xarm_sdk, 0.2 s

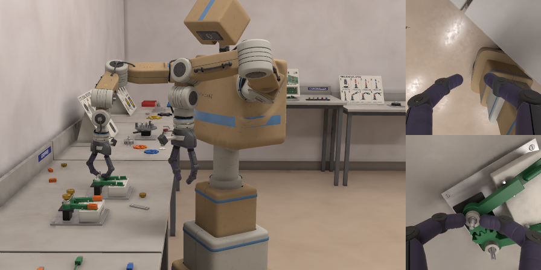R 430 -220 58, 3 -5 -100, -50 86 -6, 15, tips 0 -17 130, 0 15 130. L 350 341 190, -1 0 -100, 27 -96 0, 27, tips 0 22 146, 0 -22 146. Base. Camera 982 1628 602, -47 -86 -20, -88 47 1
right.set_servo_cartesian([430.3, -219.6, 57.7, -176.4, 0.0, -149.8])
right.set_gripper_position(103)
right.move_thumb(0.0, -17.2, 129.6)
right.move_index(0.0, 14.7, 129.9)
left.set_servo_cartesian([350.2, 340.6, 190.0, -180.0, 0.3, 15.4])
left.set_gripper_position(184)
left.move_thumb(0.0, 22.2, 145.9)
left.move_index(0.0, -21.7, 146.3)
base.move(0.0, 0.0, 0.0)

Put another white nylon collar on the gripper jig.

right.set_servo_cartesian([430.2, -219.7, 57.7, -176.4, 0.0, -149.8])
right.set_gripper_position(116)
right.move_thumb(0.0, -19.2, 129.6)
right.move_index(0.0, 16.7, 129.9)
left.set_servo_cartesian([350.2, 340.5, 190.1, -180.0, 0.3, 15.4])
left.set_gripper_position(187)
left.move_thumb(0.0, 22.9, 145.8)
left.move_index(0.0, -21.8, 146.3)
